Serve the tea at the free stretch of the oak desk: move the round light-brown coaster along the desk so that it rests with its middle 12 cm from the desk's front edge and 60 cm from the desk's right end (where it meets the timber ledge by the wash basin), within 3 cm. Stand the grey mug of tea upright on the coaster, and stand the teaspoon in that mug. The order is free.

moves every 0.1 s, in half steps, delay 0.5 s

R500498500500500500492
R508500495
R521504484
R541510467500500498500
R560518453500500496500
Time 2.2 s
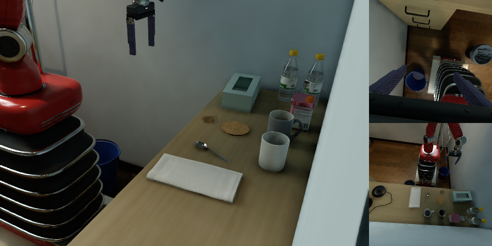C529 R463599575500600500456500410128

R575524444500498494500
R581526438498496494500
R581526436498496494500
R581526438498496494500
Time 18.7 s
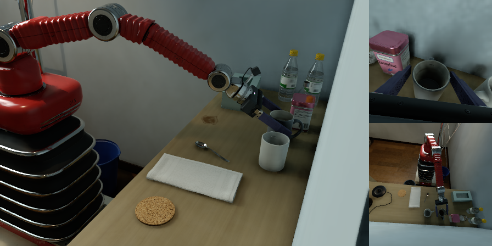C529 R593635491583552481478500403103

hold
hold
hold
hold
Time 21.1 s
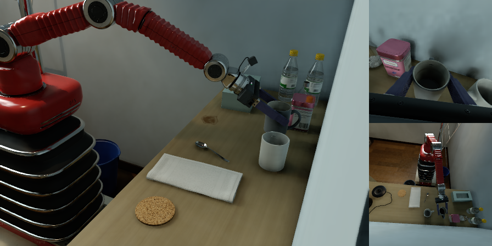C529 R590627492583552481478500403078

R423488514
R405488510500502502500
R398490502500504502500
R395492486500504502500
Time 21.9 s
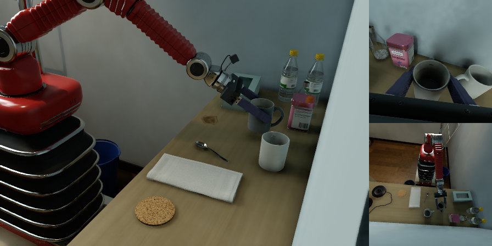C529 R571626495584551480477500403078

R427494416500514500500
R435496409500516500500
R440496403500516500500
R442496403500516500500
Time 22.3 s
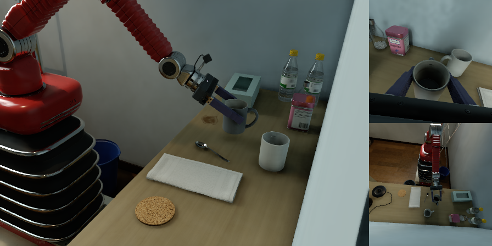C529 R550625487582551475471500404078

R442496403500516500500
R442496403500518500500
R442494403500518500500
R442496403500516500500
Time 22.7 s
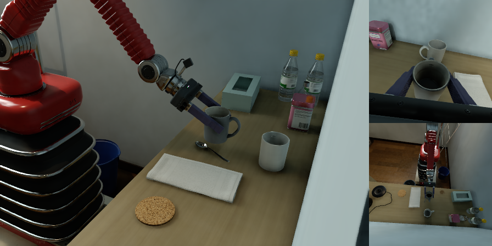C529 R534626469579552467461500408078

R442496403498516500500
R441496405498518500500
R441494407500518500500
R441494407500516500500
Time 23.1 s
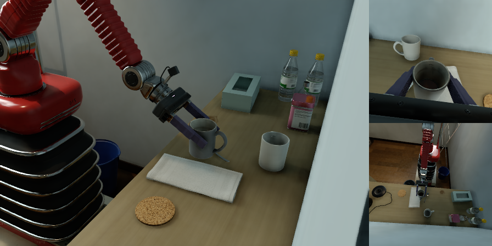C529 R522626448575552458451500413078

R439494407500516500500
R439496407500516500500
R445498411500516500500
R457518432500512500500
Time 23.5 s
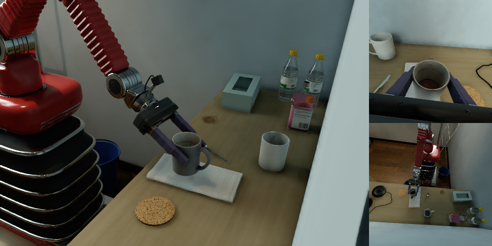C529 R509626428569551449441500420078

R471536458498508500500
R485536481
R494526496500502500522
hold
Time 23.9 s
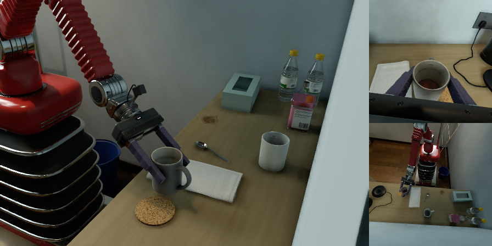C529 R497626408563552442432500427078

R500500502
hold
hold
hold
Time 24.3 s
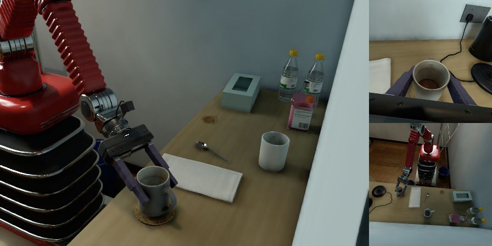C529 R492633400560551438428500430078

hold
hold
hold
hold
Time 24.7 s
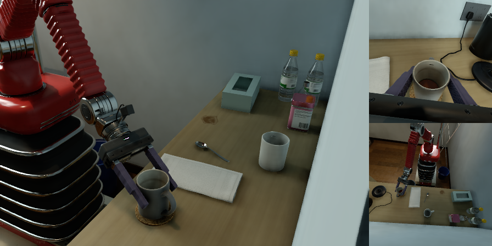C529 R492634400560552438428500431088

R489486511
R476476524
R461462541
R451454554
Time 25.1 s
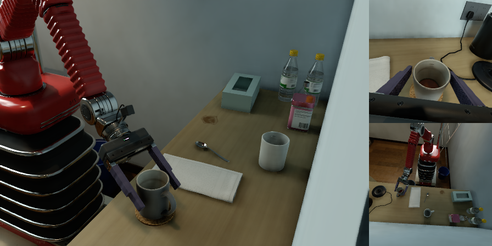C529 R492634400560552438428500431100

R468454572507496507500
R497466582515492513500
R532484581521490518500
R556500575524490520460
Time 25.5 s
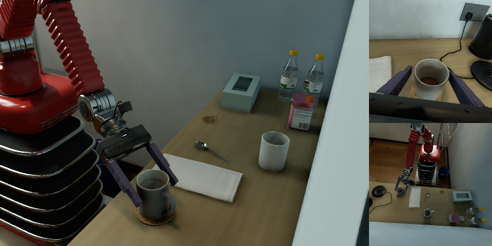C529 R488631403560552438428500431100

R567508570526488524460
R569508570526488526460
R568506572526490526500
R568504576524490526460
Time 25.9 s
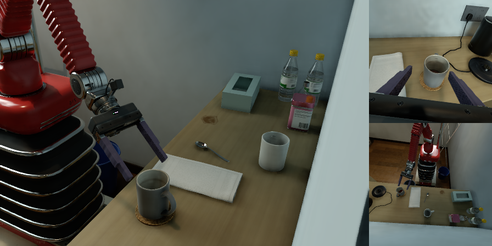C529 R484624419558559444431501428100

R566504576522490526460
R566504574522492528460
R566504572522496528463
R563504569522502528500
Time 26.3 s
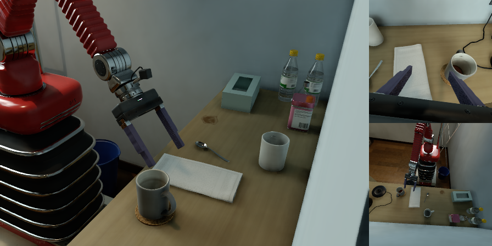C529 R498626433550577461436503423091

R557506561520508526500
R554508552516512521500
R549512540513512517500
R544520524509510513500
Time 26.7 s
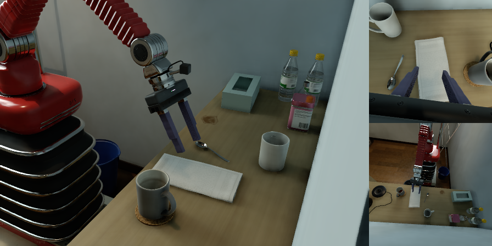C529 R513627449535591477440503420055

R541528511507506509500
R541530509505506506500
R536528503504504504500
R528526496
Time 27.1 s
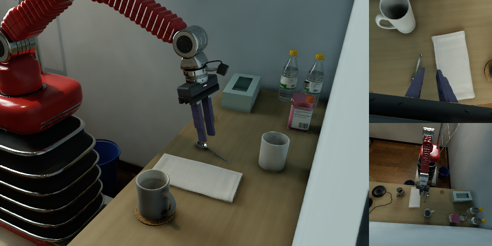C529 R525629461517598489434502425032

R516514495
R506502498
hold
hold
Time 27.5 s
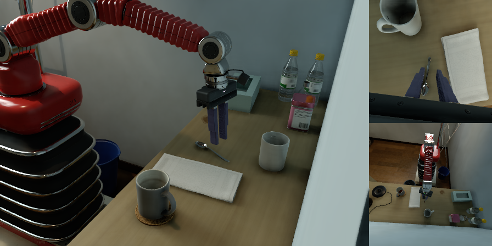C529 R534636464509599493430501428032

R498508496500500500496
R496522494
R496536494
R496542494500500498488
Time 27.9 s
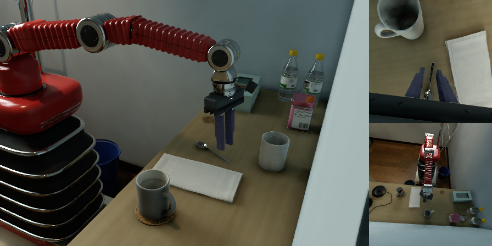C529 R537639464509599493430501428032

R496538496
R498520498
R500508500
hold
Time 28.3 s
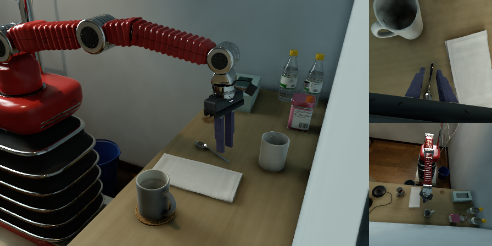C529 R537642463509599493430501428032

R500502500500500500480
hold
R502500502500500500500
hold
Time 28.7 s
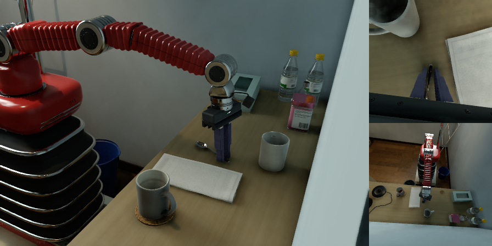C529 R536649462509599493430502428020

R500494504
R498484504
R496466504
R492448503
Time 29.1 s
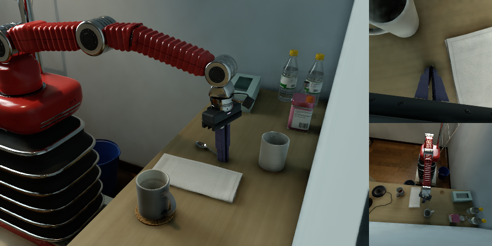C529 R536649462509599493430502428009

R490446503
R492456503
R494474504
R496488502
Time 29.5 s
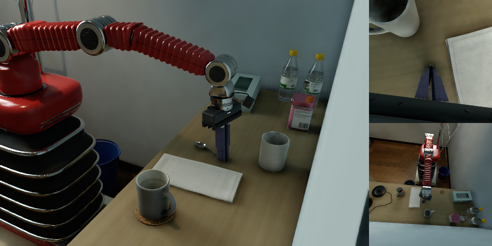C529 R536648462509599493430502428008

hold
hold
hold
R493482487496498496500
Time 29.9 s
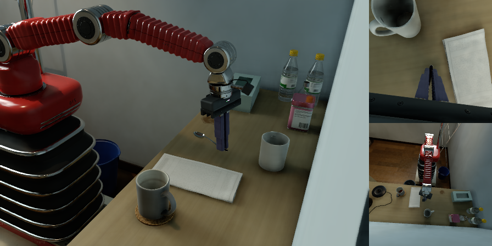C529 R535639463509599493430502428008

R484468471493496491500
R474450452489494485500
R465442439485494483500
R458428428482494478500
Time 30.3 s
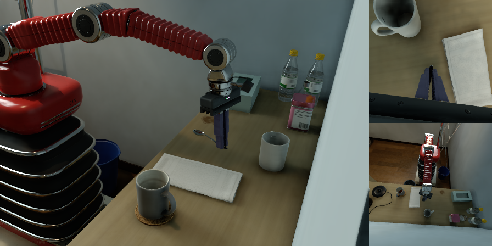C529 R534638463509599493430501428008

R456428426480492478500
R454426420480492476500
R456428418478494476500
R457430416476498474500
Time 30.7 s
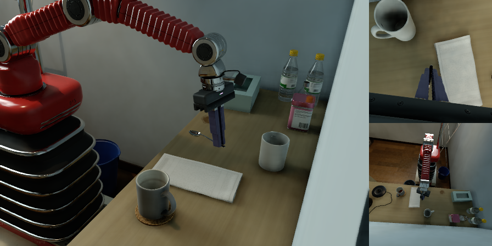C529 R529630453519597486433503426008

R457434416474502474500
R457442416474504472500
R456448420474504472500
R456454424474506472500
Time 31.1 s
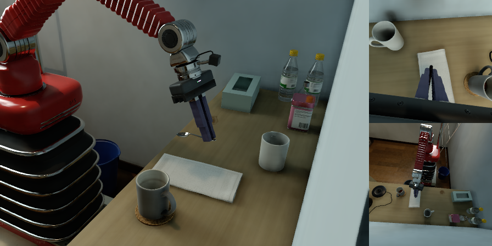C529 R520615436537589473438502422008

R458456426474508472500
R460462429474510472500
R460464429474510472500
R455488432474510472500
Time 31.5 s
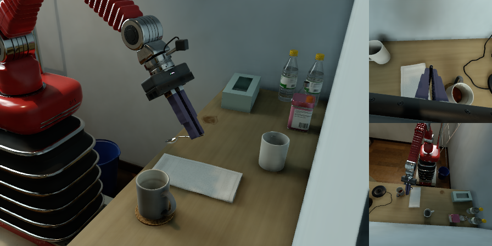C529 R511603419553573457437500423008

R456514442476510474500
R467552467483508483500
R479578492
R488590505
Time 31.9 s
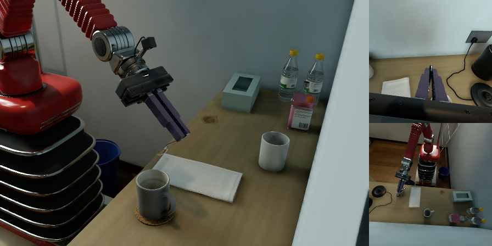C529 R502595403563552442432500427008

R491582507
R494562505
R498538502
R500516500
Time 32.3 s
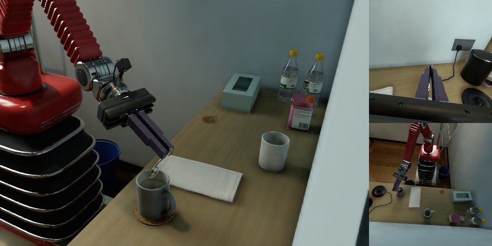C529 R495605396565536433428500430008

hold
hold
hold
R500496500498500500514
